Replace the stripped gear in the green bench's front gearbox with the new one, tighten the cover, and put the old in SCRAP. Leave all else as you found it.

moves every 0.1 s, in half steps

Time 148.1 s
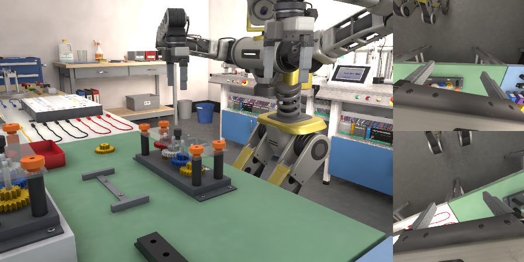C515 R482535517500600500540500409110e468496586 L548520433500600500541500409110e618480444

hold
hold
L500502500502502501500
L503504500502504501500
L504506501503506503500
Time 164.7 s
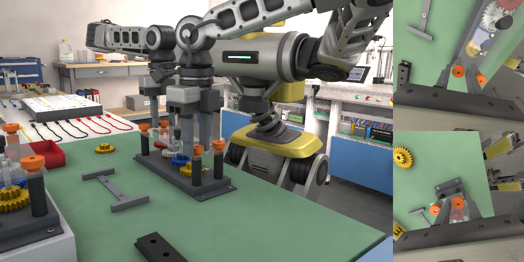C515 R477552451500600500591500542035e426495502 L498551397500600501571500570035e564476375

R500500500500598500500 L500500500500598500500
R501500498500608500500 L500500500500608500500e502518491
R500500500500608500500 L500500500499610502500
R500500500500610500500e504482501 L500500500500610500500
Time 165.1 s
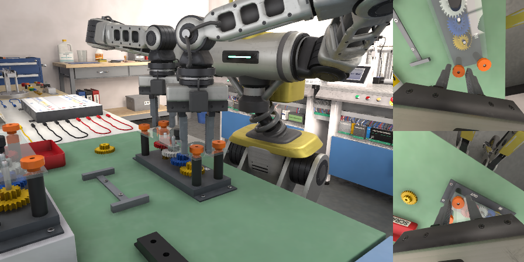C515 R477552451500600500594500467035e426492502 L498551397500600500600500501035e564480373

R500500500500610500500 L500500500500608500500
R500500500500608500500 L498500499500608500500e502514494
R500498500500608500500 L500500500500608500500
R502500501500610500500e504482501 L500500500500608500500
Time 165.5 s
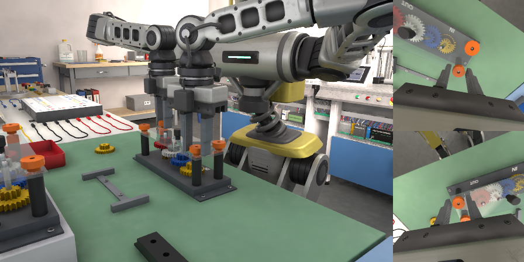C515 R477551451500600500541500409035e427489502 L498551397500600501569501428035e564483371

R500500500500610500500 L500500500500610500500
R500500500500608500500 L500500500499610502500e500510497
R500500500498608499500 L500500500499608502500
R500500500500610500500e506482502 L500500500498608499500
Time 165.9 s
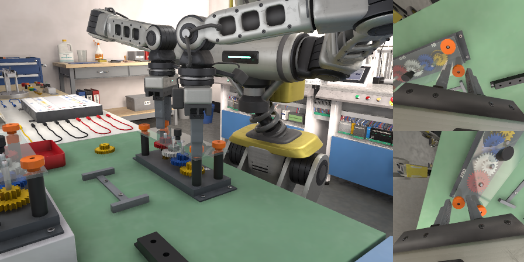C515 R477551451500600500461500408035e428486503 L498551397499600501495501400035e565486370

R500500500500610500500 L500502500498608499500
R500498500500608500500 L500500500500608500500e500510497
R500500500500608500500 L500500500500610500500
R500500500500610500500e508478499 L500500500499610502500
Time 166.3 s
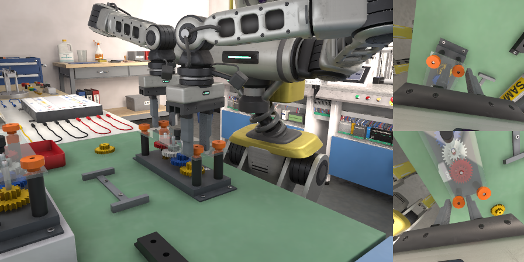C515 R477551451500600500406500465035e429482503 L498551397500600501424500435035e564489369

R500500500500610500500 L500502500500608500500
R500500500500608500500 L500500500500608500500
R500500500500608500500e510478501 L500500500500610500500e498508499
R500500500500610500500 L500500500499610502500
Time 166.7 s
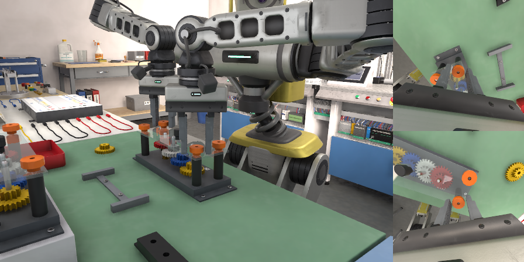C515 R477552451500600500410500544035e431477503 L498552397500600501401500511035e564492369

R500500500500610500500 L500500500499608502500
R500500500500608500500 L500500500498608499500e498508499
R500500500500608500500e516474500 L500500500498608499500
R500500500500610500500 L500500500500608500500
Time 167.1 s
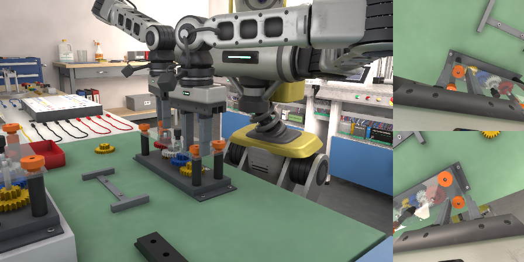C515 R477552451500600500461500592035e434473503 L498552397500600500432500573035e564494368

R500500500500586500500 L500500500500584500500
R500500500500542500500 L500500500500542500500
hold
hold
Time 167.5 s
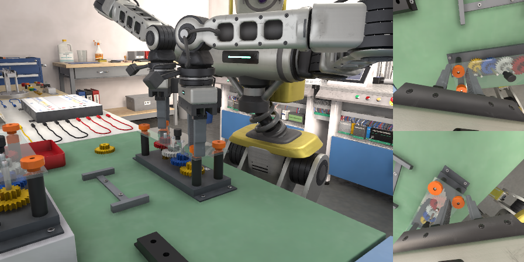C515 R477552451500600500510500599035e435470503 L498552397500600500475500597035e564496368

R500500500502498501465 L500500500500500500465
hold
R500500500500500500500
hold
hold
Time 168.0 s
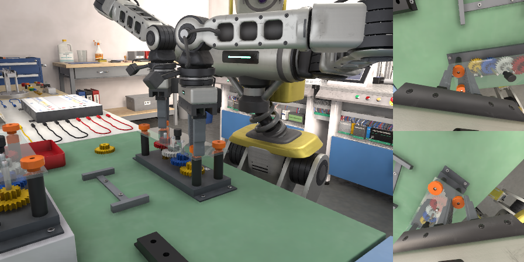C515 R477552451500600500510500600026e435470503 L498552397500600500475500597026e564496368

hold
R500500500500454500500 L500500500500454500500e502490501
R500500500500408500500 L500500500502408501500
R500500500501392498500 L500500500502392501500
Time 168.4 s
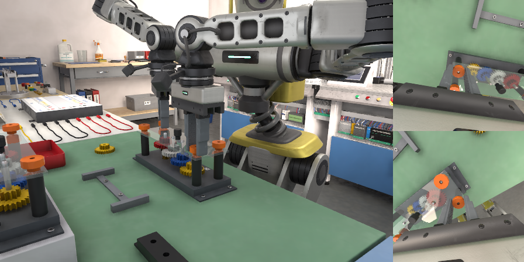C515 R477552451500600500477500597026e434472503 L498552397500600500444500583026e564494368

R500500500501392498500e489520501 L500500500500392500500e502488501
R500500500500392500500 L500500500500392500500
R500500500500392500500 L500500500502390501500
R500500500500390500500 L500500500500390500500e500488503
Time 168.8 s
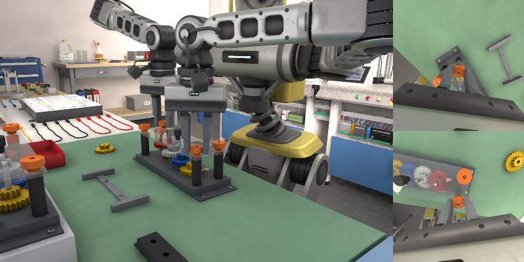C515 R477551451500600500409500541026e431477503 L498551397500600501400500506026e564493369

R500500500500390500500 L500500500500390500500
R500500500500390500500e493516499 L500500500500392500500
R500500500500392500500 L500500500500392500500
R503500500500392500500 L500500500500390500500e502484504
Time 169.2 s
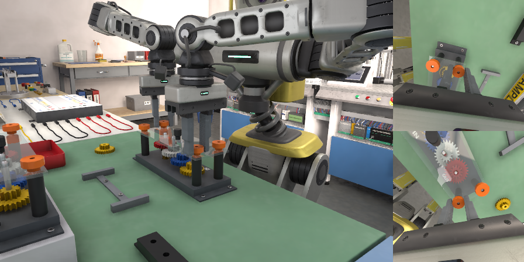C515 R477551451500600500408500462026e429481503 L498551397500600500427500432026e564490369

R503500500500390500500 L500500500500390500500
R503500500500390500500e494516498 L500500500500392500500
R503500500500390500500 L500500500500392500500
R503500500500390500500 L500500500500390500500e502484504
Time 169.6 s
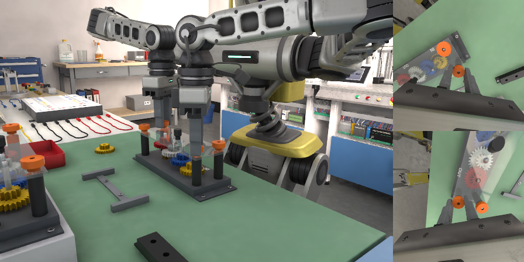C515 R477551451500600500465500406026e428485503 L498551397500600500499500400026e564487370

R503500500500390500500 L500500500500390500500
R503500500500392500500e497510497 L500500500500392500500
R502500501500392500500 L500500500500392500500
R502500501500390500500 L500500500500390500500e499480507
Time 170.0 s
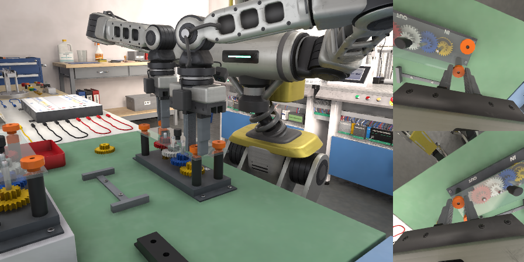C515 R477551451500600500544500410026e427488503 L498551397500600500572500431026e564484371

R502500501500390500500 L500500500500390500500
R502500501500390500500 L500500500500392500500
R502500501500390500500e498510499 L500500500500392500500e499482507
R502500501500390500500 L500500500500390500500
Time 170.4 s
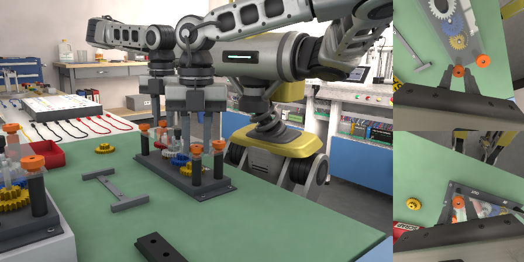C515 R477551451500600500592500461026e426492502 L498551397500600500600500495026e564480373

R502500501500392500500 L500500500500390500500
R502500501500392500500e498510499 L500500500500390500500e499478510
R502500501500398500515 L500500500500398500515
R502500501500436500509 L500500500500436500509
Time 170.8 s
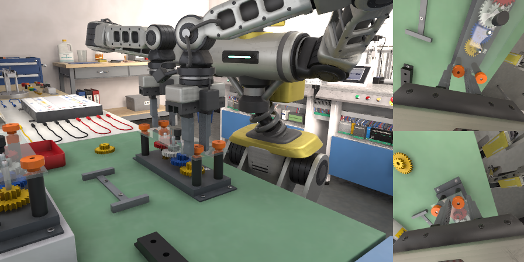C515 R477551451500600500590500544041e426494502 L498551397500600500569499573040e563476375

R500500500500476500500
R500500500
R500500500500508500500 L500500500499508502500
R500500500500546500500 L500500500499546502500
